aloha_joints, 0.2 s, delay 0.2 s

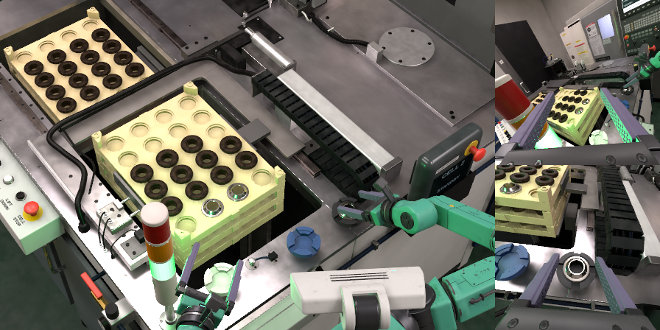R joints 62 117 -88 116 -76 11 -15, 438 -402 87, 80 3 -60, 4 -100 0, 62. L joints 27 47 13 140 -93 65 -13, 372 60 372, 63 -77 -12, -76 -58 -31, 80. Torso joints 778. Camera -296 513 1686, 49 -38 -79, -62 -79 0
[0.464, 0.813, 0.232, 2.443, -1.630, 1.136, -0.232, 1.00, 1.081, 2.034, -1.540, 2.023, -1.319, 0.192, -0.262, 0.78, 0.778]

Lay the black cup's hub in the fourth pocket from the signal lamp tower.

[0.463, 0.813, 0.232, 2.443, -1.630, 1.136, -0.232, 1.00, 1.056, 1.967, -1.583, 1.971, -1.337, 0.126, -0.261, 0.78, 0.778]
